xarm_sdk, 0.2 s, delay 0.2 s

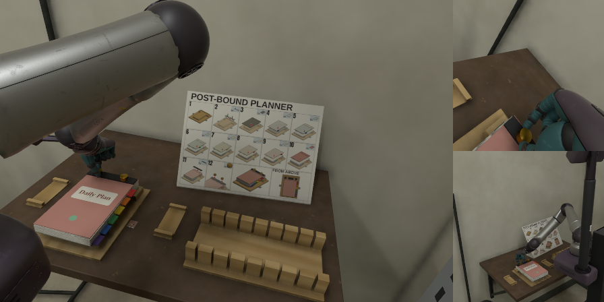R 551 104 80, 7 2 -100, 96 28 7, 7, tips 11 32 123, 16 63 126, 7 45 63, -10 43 56, -22 42 51. Base. Camera -59 -326 592, 84 9 -53, 15 -99 7
arm.set_servo_cartesian([550.7, 104.1, 79.8, 175.9, 0.0, 106.1])
arm.set_gripper_position(65)
arm.move_thumb(10.7, 31.5, 123.5)
arm.move_index(16.1, 62.7, 125.5)
arm.move_middle(6.7, 45.0, 63.0)
arm.move_ring(-9.9, 43.2, 55.9)
arm.move_little(-22.0, 41.8, 50.7)
base.move(0.0, 0.0, 0.0)

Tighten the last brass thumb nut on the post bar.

arm.set_servo_cartesian([550.6, 104.0, 79.7, 175.9, 0.0, 105.8])
arm.set_gripper_position(219)
arm.move_thumb(13.6, 19.6, 124.4)
arm.move_index(15.3, 75.3, 125.6)
arm.move_middle(6.6, 45.0, 69.0)
arm.move_ring(-9.9, 40.2, 59.8)
arm.move_little(-22.0, 40.8, 53.7)
base.move(0.0, 0.1, 0.0)
